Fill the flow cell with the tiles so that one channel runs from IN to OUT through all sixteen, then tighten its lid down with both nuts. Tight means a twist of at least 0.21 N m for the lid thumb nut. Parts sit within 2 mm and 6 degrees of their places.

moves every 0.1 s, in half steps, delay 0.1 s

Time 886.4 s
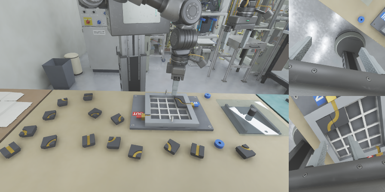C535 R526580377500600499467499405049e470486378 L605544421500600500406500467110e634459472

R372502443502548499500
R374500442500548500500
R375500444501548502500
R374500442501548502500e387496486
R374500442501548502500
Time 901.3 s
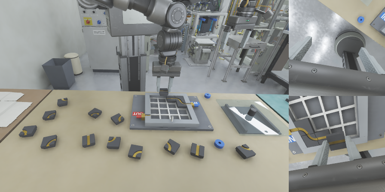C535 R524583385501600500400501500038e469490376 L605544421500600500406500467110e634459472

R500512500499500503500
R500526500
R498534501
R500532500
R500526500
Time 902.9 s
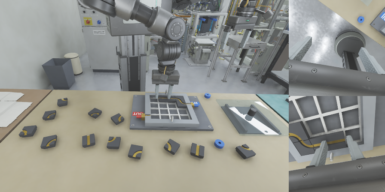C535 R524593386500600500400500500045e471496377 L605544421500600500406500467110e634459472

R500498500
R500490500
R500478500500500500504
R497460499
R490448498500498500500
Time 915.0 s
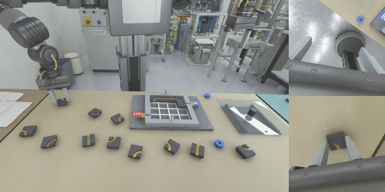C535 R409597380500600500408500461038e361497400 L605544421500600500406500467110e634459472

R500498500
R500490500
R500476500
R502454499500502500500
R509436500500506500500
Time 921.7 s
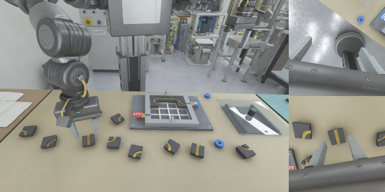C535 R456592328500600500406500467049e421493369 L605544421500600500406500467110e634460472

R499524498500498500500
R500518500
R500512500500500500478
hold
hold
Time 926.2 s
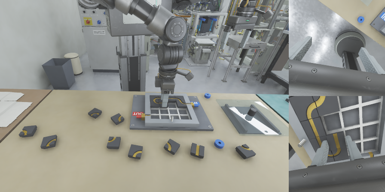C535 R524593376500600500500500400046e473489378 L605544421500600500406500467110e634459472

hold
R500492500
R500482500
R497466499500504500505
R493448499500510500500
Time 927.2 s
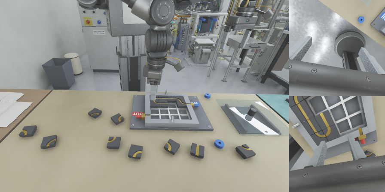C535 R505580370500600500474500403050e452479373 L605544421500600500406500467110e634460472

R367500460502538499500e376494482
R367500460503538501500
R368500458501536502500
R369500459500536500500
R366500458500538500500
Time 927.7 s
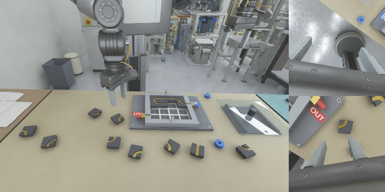C535 R471580359500600500444501417050e420479371 L605544421500600500406500467110e634459472

R366500458500538500500
R369500459501536502500e388520527
R368498458499536503500e396518532
R368500458499538503500e410510535
R369500459500538500500
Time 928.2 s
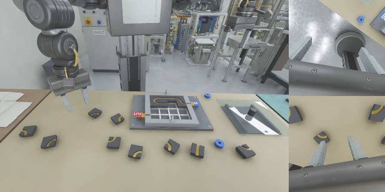C535 R433580347500600500418500443050e392482378 L605544421500600500406500467110e634459472

R366500458500538500500
R371504460500536500500
R381508463498536501500e449526529
R399522468499534503500
R429538477501530502500
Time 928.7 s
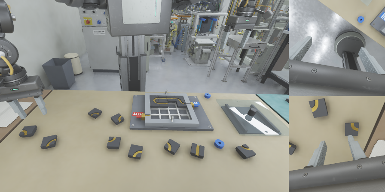C535 R405582338501600500405501470050e377488386 L605544421500600500406500467110e634460472

R459544487500522500500
R482538495498514501500
R495524498498508501500
hold
hold
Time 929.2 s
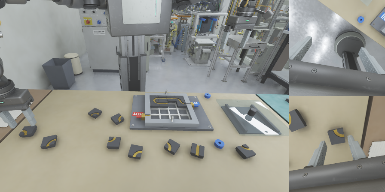C535 R399590337500600500402501482050e377492386 L605544421500600500406500467110e634459472

hold
hold
R500512500
R500522500
R498528501
R500524500
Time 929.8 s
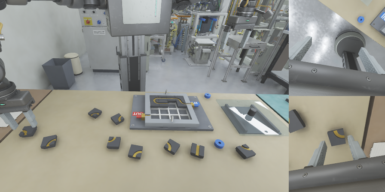C535 R399593337500600500402500482050e377494385 L605544421500600500406500467110e634459472

R501520502
R502512499498500501478
hold
hold
hold
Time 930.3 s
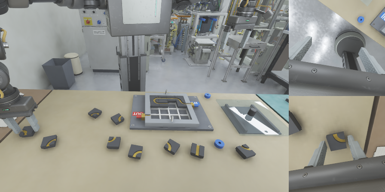C535 R399597337500600500402500482039e378496385 L605544421500600500406500467110e634459472

hold
hold
R501498502
R501488502
R500476500
R500458500
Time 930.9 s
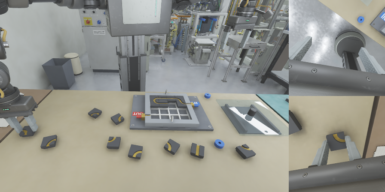C535 R399595337500600500402500482038e377495386 L605544421500600500406500467110e634459472

R505440502
R528430509503504501500
R557428516
R592450525500504500500e523468488
R616476534500504500500
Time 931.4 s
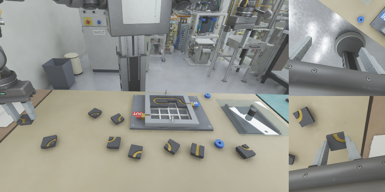C535 R407580339500600500401500484038e378487386 L605544421500600500406500467110e634459472

R630494537500506500500
R632500538
R631500539502504499500
R628500538502504499500e580494463
R631500539502504499500
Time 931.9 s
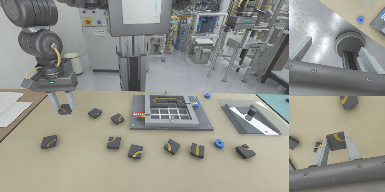C535 R444578349499600500401499488038e395486376 L605544421500600500406500467110e634459472

R631498539500504500500
R631500539500506500500
R630500537
R630500537499504498500e616484486
R631498539499504498500e624478494
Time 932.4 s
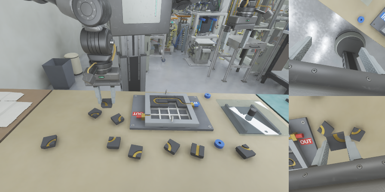C535 R474579358499600500400499492038e423485369 L605544421500600500406500467110e634459472

R630496537500504500500e623490501
R631498539502504499500e621502508
R628500538500506500500
R628500538
R621502537499504498500
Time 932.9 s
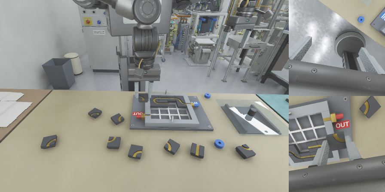C535 R508578368499600500400499497038e456485372 L605544421500600500406500467110e634459472

R610502532499504498500
R593508527499504498500
R571516521
R543522514500502500500
R519522505
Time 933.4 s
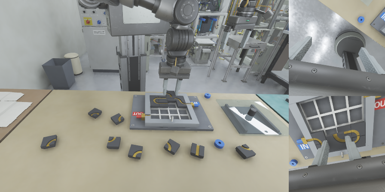C535 R533581375499600501400499499038e477490380 L605544421500600500406500467110e634459472

R504514500499502498500
R500506500
hold
hold
R500512500
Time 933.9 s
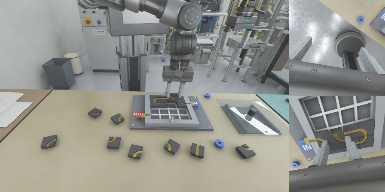C535 R534583375500600500400500500038e478491381 L605544421500600500406500467110e634459472

R500524500
R500534500
R500532500
R500526500
R500520500
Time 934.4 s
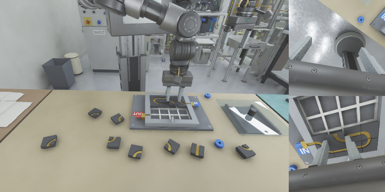C535 R534591375500600500400500500038e479497381 L605544421500600500406500467110e634459472

R500512500
R500506500
hold
hold
R498500501
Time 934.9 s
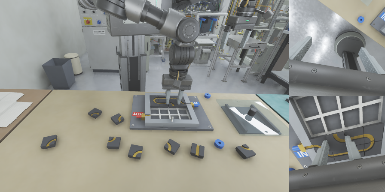C535 R534593376500600500400500500038e479498381 L605544421500600500406500467110e634459472

hold
R498500501500500500510
R500500500500500500507
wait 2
R500498500
R500490500
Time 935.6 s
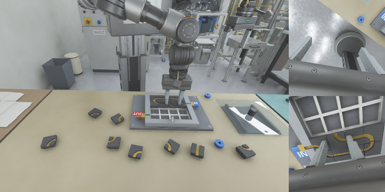C535 R534593376500600500400500500045e479498381 L605544421500600500406500467110e634459472

R498478501500500500504
R497460499500498500500
R492446497500496500500
R465450485500494500500e464456483
R432464469500492500500e432460469
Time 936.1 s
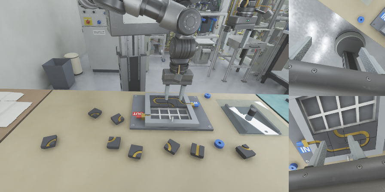C535 R533584375500600500400500498049e475491379 L605544421500600500406500467110e634459472

R401480454500492500500
R386494449501492502500
R380498446501492502500
R381500447500492500500
R378500446500492500500
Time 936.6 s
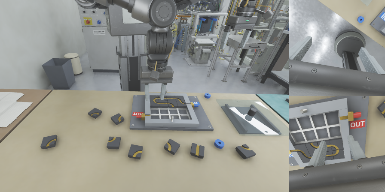C535 R503580361500600500400500490049e448486371 L605544421500600500406500467110e634459472

R378500446500492500500e393484490
R378500446500490500500
R380500446501490502500
R380498446501492502500
R381500447500492500500
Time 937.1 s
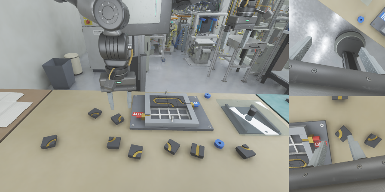C535 R472580347500600500402500482049e422483370 L605544421500600500406500467110e634459472

R383500447500492500500
R379500444500492500500
R382498445500492500500
R381500447500492500500
R391508452498492501500
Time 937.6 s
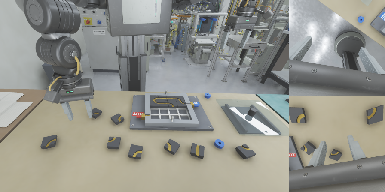C535 R441580333501600500403501475049e403484374 L605544421500600500406500467110e634459472

R403518457499492503500
R427532469501492502500e477538503
R454542479500494500500e485546500
R476542491498496501500
R491530495
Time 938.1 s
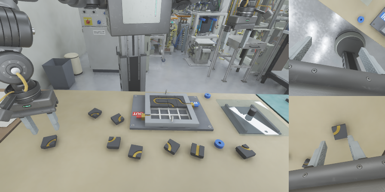C535 R424588326500600500405500469049e398492375 L605544421500600500406500467110e635459472

R500514500
R501504502500500500500
hold
R500500500
R499502498
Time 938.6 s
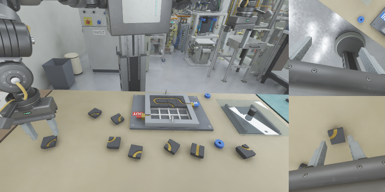C535 R424590326500600500405500469049e398493375 L605544421500600500406500467110e635459472

R501510497
R502520499
R502526499
R500524500
R500520500
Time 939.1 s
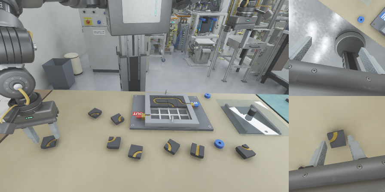C535 R424596326500600500405500469049e399496374 L605544421500600500406500467110e635459472

R500512500500500500478
hold
hold
hold
R500498500
R500488500
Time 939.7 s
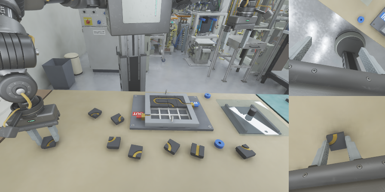C535 R424597326500600500405500469038e400497374 L605544421500600500406500467110e635459472

R500476500
R501454502500494500500
R508436503500486500500
R532426512500476500500
R561430524500468500500
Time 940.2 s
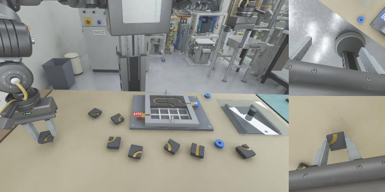C535 R426585327500600500408500460038e398489375 L605544421500600500406500467110e634459472

R596452534500464500500
R621478543500462500500
R630496548503462501500e573486481
R635500548502462499500e582490482
R633500549500464500500e591492484
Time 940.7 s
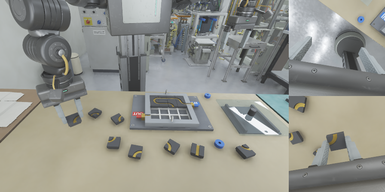C535 R456578337500600500427500432038e412483371 L605544421500600500406500467110e634459472

R633500549500464500500
R633498549500462500500
R630498548502462499500
R633500549501462497500
R633502549499464498500
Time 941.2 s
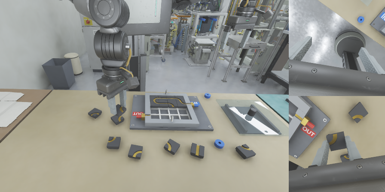C535 R490578349500600500453500412038e438483370 L605544421500600500406500467110e634459472

R633500549499464498500
R628498547500464500500
R625498546500462500500
R617502543500462500500
R597510536499468498500
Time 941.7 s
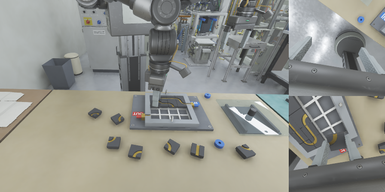C535 R523578361500600500485500401038e469484377 L605544421500600500406500467110e634459472

R573518527499474498500
R544522516499482498500
R520522506500488500500
R505514502
hold
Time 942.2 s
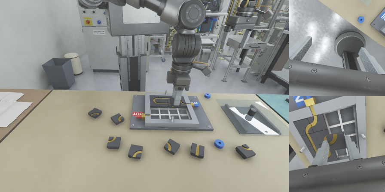C535 R534583365500600500500500400038e480489383 L605544421500600500406500467110e634459472

hold
hold
R500512500
R499526498
R500534500
R499532498
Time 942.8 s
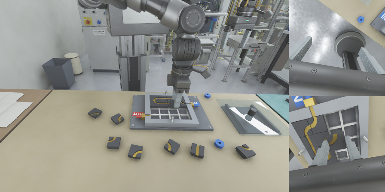C535 R534588365500600500500500400038e481492383 L605544421500600500406500467110e634459472

R498526501
R498520501
R501512502
R500508500
R500502500
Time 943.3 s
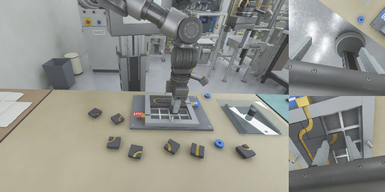C535 R534592366500600500500500400038e482495383 L605544421500600500406500467110e634459472

hold
hold
R500500500500500500510
R500500500500500500507
hold
hold
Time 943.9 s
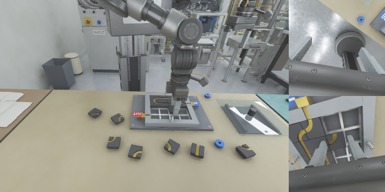C535 R534593365500600500500500400045e482495383 L605544421500600500406500467110e634459472

R498494501
R498486501
R500472500
R500456500
R500446500e493454499
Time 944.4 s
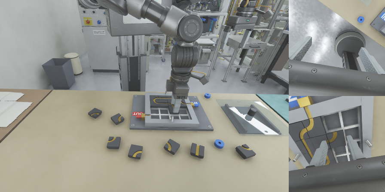C535 R534589366500600500500500400045e481491383 L605544421500600500406500467110e634459472

R500446500
R498456501
R498470501500500500500
R500484500
R500492500
